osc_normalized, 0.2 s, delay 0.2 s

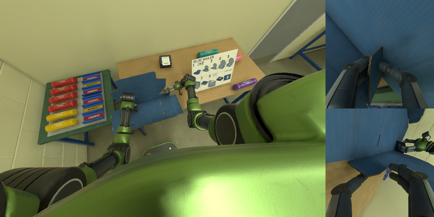R 584 -205 68, 9 88 -47, -38 47 80, 40, tips 0 -29 145, 12 28 146, -12 28 146. L 525 105 34, 33 -17 -93, -62 70 -35, 0, tips 0 4 140, 12 -10 146, -12 -9 145. Base. Camera 90 -19 893, 39 -12 -91, -30 -95 0

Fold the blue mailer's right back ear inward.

[-0.171, 0.122, -0.004, 0.000, 0.000, 0.000, 0.36, 0.000, 0.000, 0.000, 0.000, 0.000, 0.000, 0.000, 0.000, 0.000, -0.002, 0.000, 0.001, 0.000, 0.000, 0.000, 1.00, 0.000, 0.000, 0.000, 0.000, 0.000, 0.000, 0.000, 0.000, 0.000, 0.000, 0.000, 0.000]
